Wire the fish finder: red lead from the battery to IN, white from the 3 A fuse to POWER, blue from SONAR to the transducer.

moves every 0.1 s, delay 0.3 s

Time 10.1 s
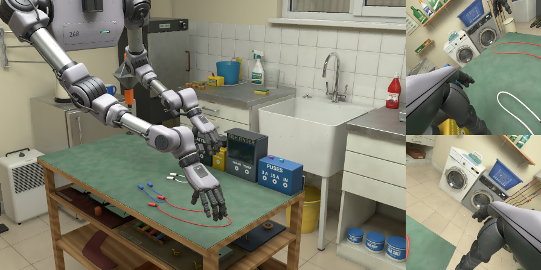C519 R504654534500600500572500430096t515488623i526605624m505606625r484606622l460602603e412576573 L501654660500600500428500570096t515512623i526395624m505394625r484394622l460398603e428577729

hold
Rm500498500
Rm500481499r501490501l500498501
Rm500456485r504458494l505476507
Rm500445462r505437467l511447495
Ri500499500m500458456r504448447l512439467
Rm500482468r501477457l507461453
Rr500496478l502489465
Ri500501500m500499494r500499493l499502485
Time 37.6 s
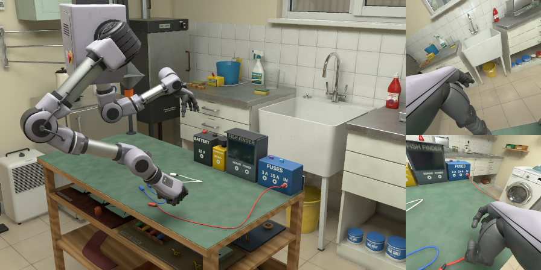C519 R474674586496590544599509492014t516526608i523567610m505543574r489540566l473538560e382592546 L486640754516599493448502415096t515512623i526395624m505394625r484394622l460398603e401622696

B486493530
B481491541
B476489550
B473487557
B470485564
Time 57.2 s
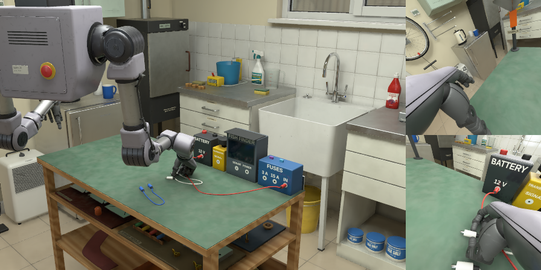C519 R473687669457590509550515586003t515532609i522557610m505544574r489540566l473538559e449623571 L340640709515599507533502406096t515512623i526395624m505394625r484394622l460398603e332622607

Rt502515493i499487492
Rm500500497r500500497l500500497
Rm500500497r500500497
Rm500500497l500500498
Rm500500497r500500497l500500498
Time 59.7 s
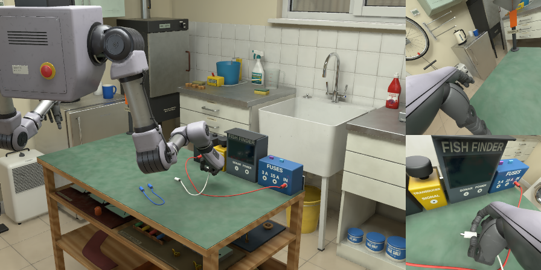C519 R509673645470588537595532498000t513534608i522554610m505545563r488543556l472540551e465620553 L340640709515599507533502406096t515512623i526395624m505394625r484394622l460398603e332622607

R536499477501528505500
R536499476501528505500
R534498477501527504500
R532499479501526504500
R529502485502523504500
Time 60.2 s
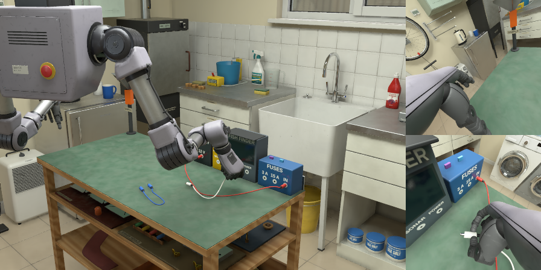C519 R530673632485586549577542451000t513534608i522554610m505545563r488543556l472540551e481614547 L340640709515599507533502406096t515512623i526395624m505394625r484394622l460398603e332622607

R523509495502518503500
R516515503501513502500
R508514506501508501500
R504509505500504500500
R502506503
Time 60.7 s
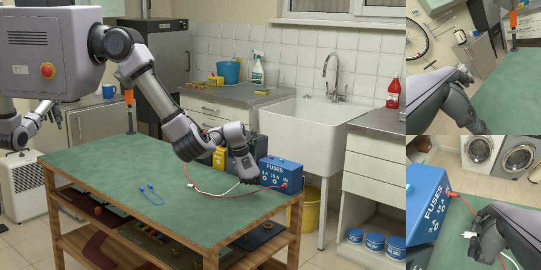C519 R547674624502583555545549425000t513534608i522554610m505545563r488543556l472540551e491607548 L340640709515599507533502406096t515512623i526395624m505394625r484394622l460398603e332622607

hold
R500501501
hold
R500500500
hold
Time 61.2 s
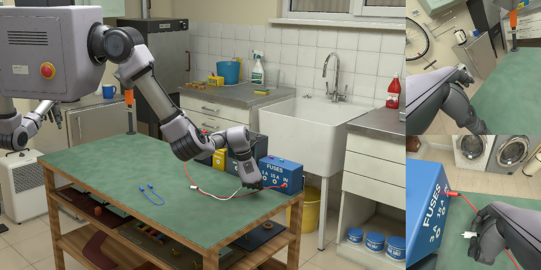C519 R550679626506583555538549422000t513534608i522554610m505545563r488543556l472540551e490610554 L340640709515599507533502406096t515512623i526395624m505394625r484394622l460398603e332622607

R501500501500501500500t504517492i499485490
R505501506500502500500t505518490i499483488
R509501511499502501500t505519490l500501500
R513502515499502501500i499482488
R515502516499503501500
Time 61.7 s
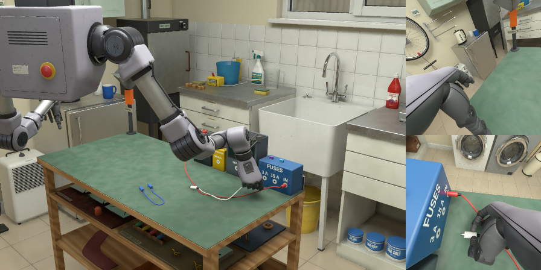C519 R551679627506583555537549421000t513534608i522554610m505545563r488543556l472540551e489610556 L340640709515599507533502406096t515512623i526395624m505394625r484394622l460398603e332622607

R512501512
R507500508
R504501504
R503500503
R502499502
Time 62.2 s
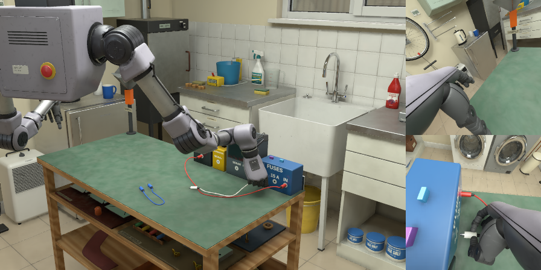C519 R557680633507584554534549420000t513534608i521554610m505545563r488543556l472541551e491609568 L340640710515599508533502406096t515512623i526395624m505394625r484394622l460398603e332622607

R501497501
R500496500
R500495501
R500498501
R501500502
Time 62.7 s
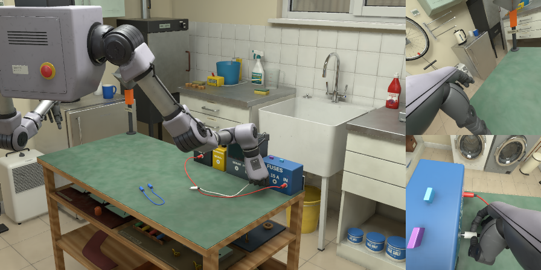C519 R558679634507584554534549419000t513535608i521554610m505545563r488543556l472541551e491609570 L340640709515599507533502406096t515512623i526395624m505394625r484394622l460398603e332622607

R502500503500502500500
R503499504499503501500
R503498504499504501500
R504498504499504501500
R504498503499502501500
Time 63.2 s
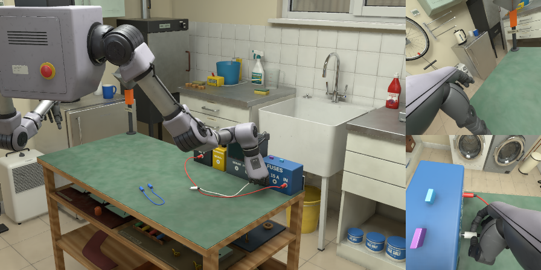C519 R558679635507585553531548418000t512535608i521554610m505545563r488543556l472541551e491608572 L340640709515599507533502406096t515512623i526395624m505394625r484394622l460398603e332622607

hold
hold
hold
R504497504499502500500
R505496505499504501500
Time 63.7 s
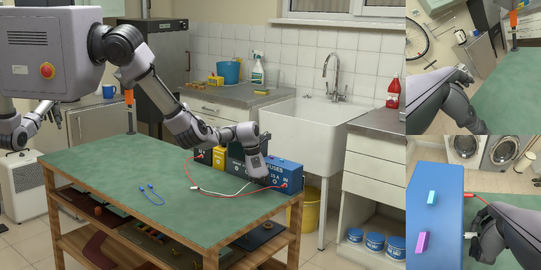C519 R559679635508585551527548417000t511535608i521554610m505545563r488543556l472541551e491608575 L340640709515599507533502406096t515512623i526395624m505394625r484394622l460398603e332622607

R506496507499503501500
R507496507
R507495508
R508496509
R508496509
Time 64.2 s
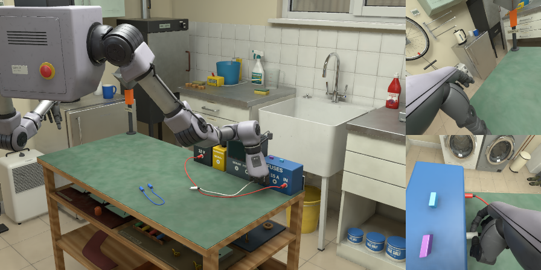C519 R559679636508587549523546414000t510536608i521554610m505545563r488543556l472541551e492607578 L340640709515599507533502406096t515512623i526395624m505394625r484394622l460398603e332622607

R508494510501500499500
hold
R507495508
R505497505
R502499502
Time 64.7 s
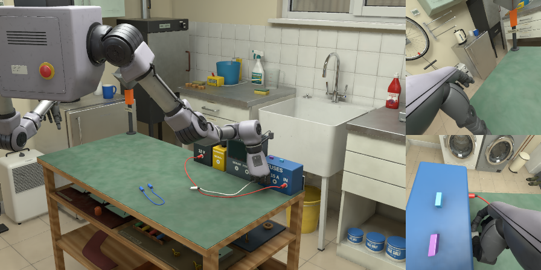C519 R560679637508587549523546414000t509537607i521554610m505545563r488543556l472541551e492606581 L339640709515599507533502406096t515512623i526395624m505394625r484394622l460398603e332622607

R500500500
R498501499
R498501499
hold
hold
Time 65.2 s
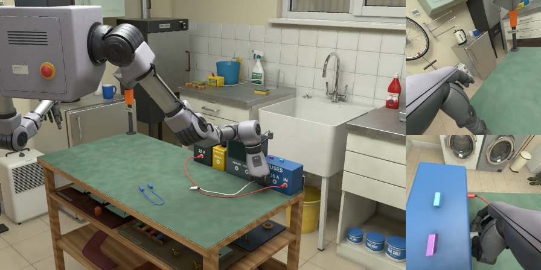C519 R560679636509586550524547415000t510536608i521554610m505545563r488543556l472541551e492607579 L340640709515599507533502406096t515512623i526395624m505394625r484394622l460398603e332622607

Rt504509496i499490494
R500500499t499500500i500499500
Rt500499500i500501500
R500499499
R500496498t501500500i500501500
R499493495t501499499i500501499
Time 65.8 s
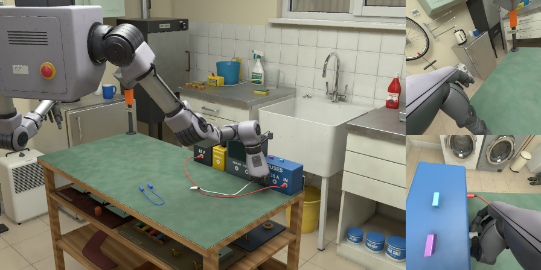C519 R560679636509586550523547415000t510535608i521554610m505545563r488543556l472541551e492607578 L340640709515599507533502406096t515512623i526395624m505394625r484394622l460398603e332622607

R498487491500497500500t501496499i501505499m500500501
R495483488500493499500t503492500i501509499m500499505r500498505l500498504
R492480486499487498500t503492501i501510500m500500506r500499505l500499504
R488481486498481498500t503495501m500500506r500500506l500499504
R485485489498476497500t502499500i500503500m500500506r500499505l500499504
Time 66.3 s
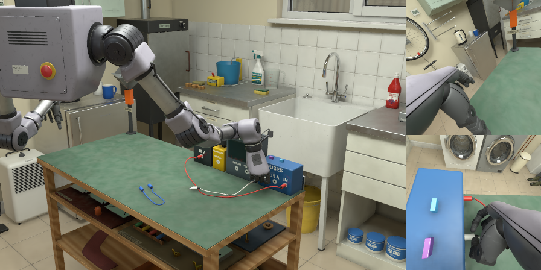C519 R559675634508586550525547415003t511533608i522557610m505545563r488543556l472541551e493607573 L340640709515599507533502406096t515512623i526395624m505394625r484394622l460398603e332622607

R482490492498474497500t502500500m500499505r500499505l500499504
R481495496498474496500l500499504
R481498500499473496500t501500500l500499502
R481501503500473496500
R481502504500473496500
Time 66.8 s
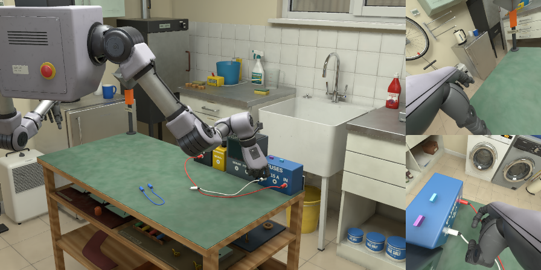C519 R552667627495588547557541429014t515526608i523567610m505544573r489540564l473538557e495606553 L340640709516599507533502406096t515512623i526395624m505394625r484394622l460398603e332622607

R481502503500474496500
R481501503501473496500
R481501504502474496500
R482501504502474496500
R482501505503473496500
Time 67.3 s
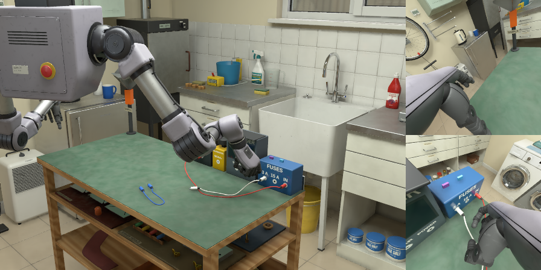C519 R539667628479590538590534471014t515526608i523567610m505543574r489540566l473538559e491606542 L340640709515599507533502406096t515512623i526395624m505394625r484394622l460398603e332622607

R482501505503473496500
R482501504503474497500
R481501503503474498500
R481501503504473498500
R480501504504473498500
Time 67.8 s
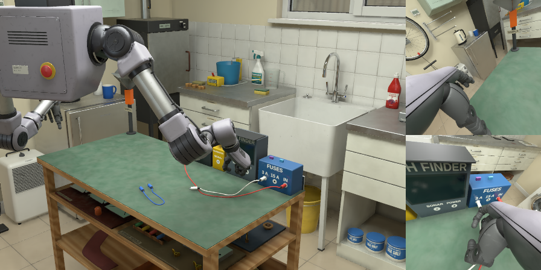C519 R529667630469591528594526520014t515526608i523567610m505543574r489540566l473538559e490604535 L340640709515599507533502406096t515512623i526395624m505394625r484394622l460398603e332622607

R480501504504473498500
R480501505505473498500
R481503505505474499500
R480506505504473500500
R479508505504473500500
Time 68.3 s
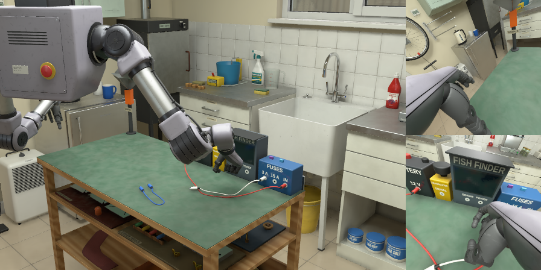C519 R519668632462591517576520562014t515526608i523567610m505543574r489540566l473538559e491602532 L340640709515599507533502406096t515512623i526395624m505394625r484394622l460398603e332622607

R480509505505474501500
R481510504504476501500
R484510504503479501500
R487507504502484501500
R491504503502489501500
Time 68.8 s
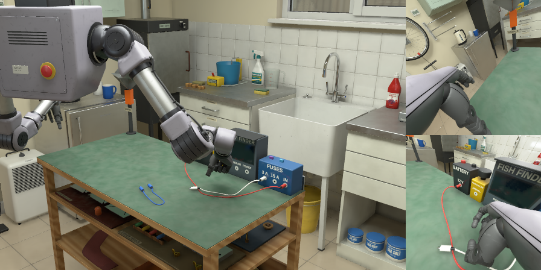C519 R507671634458590505537512592014t515526608i523567610m505543574r489540566l473537559e492603535 L340640709515599507533502406096t515512623i526395624m505394625r484394622l460398603e332622607

R495502501501493501500
R498502500
R499501500500499500500
hold
hold
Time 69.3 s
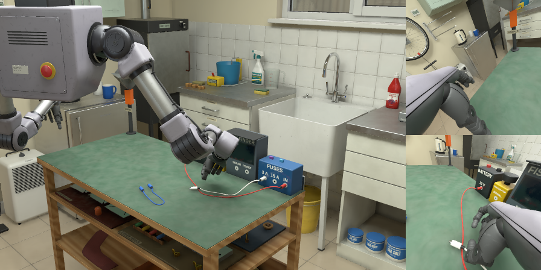C519 R501675635456590497510508599014t515526608i523567610m505543574r489540566l473537559e491606541 L340640709515599507533502406096t515512623i526395624m505394625r484394622l460398603e332622607

hold
R497503498500504499500
R494507496500509498500
R490510494500513498500
R489511495500515498500
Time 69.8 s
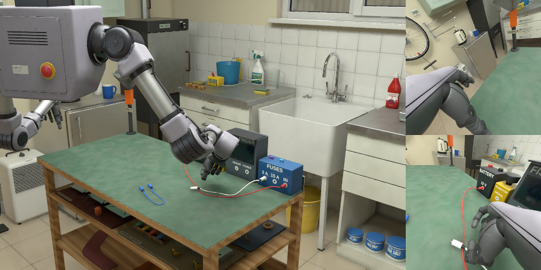C519 R501675635457590497510508599014t515526608i523567610m505543574r489540566l473537559e491606541 L340640709515599507533502406096t515512623i526395624m505394625r484394622l460398603e332622607

R489514494499515497500
R489516494499513497500
R492515497500509498500
R496512499
R499508500
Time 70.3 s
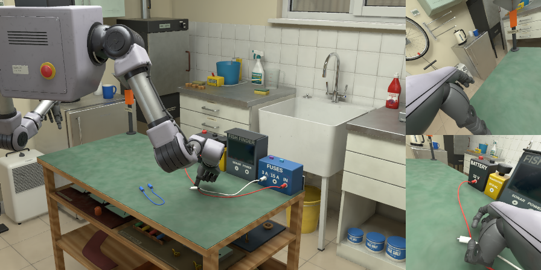C519 R496681633461592507535508593014t515526608i523567610m505543574r489540566l473537559e480611535 L340640709515599507533502406096t515512623i526395624m505394625r484394622l460398603e332622607

R500506500
R500504499
hold
hold
Rt500501500i500498500
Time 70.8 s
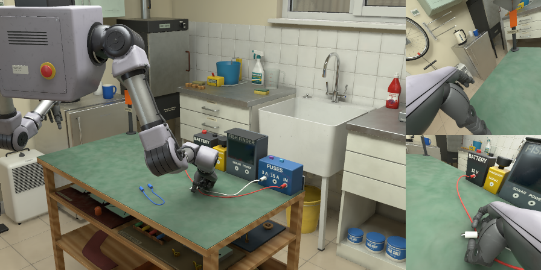C519 R494687632462592509540508591014t515526608i523567610m505543574r489540566l473537559e473614535 L340640709515599507533502406096t515512623i526395624m505394625r484394622l460398603e332622607

Rt500505500i500495500
hold
Ri500495500
Ri500495500
Rt500501500i500495500
